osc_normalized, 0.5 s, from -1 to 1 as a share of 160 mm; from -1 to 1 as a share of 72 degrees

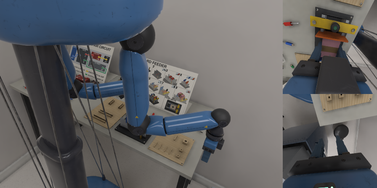R 229 -519 130, 0 0 -100, 100 0 0, 40. L 301 -103 93, 0 0 -100, -100 0 0, 50. Base. Camera -444 -525 855, 73 39 -57, 50 -86 5

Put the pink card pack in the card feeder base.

[0.000, 0.000, 0.000, 0.000, 0.000, 0.000, 0.14, 0.000, 0.000, -0.002, 0.000, 0.000, 0.000, -0.40, 0.000, 0.000, 0.000]
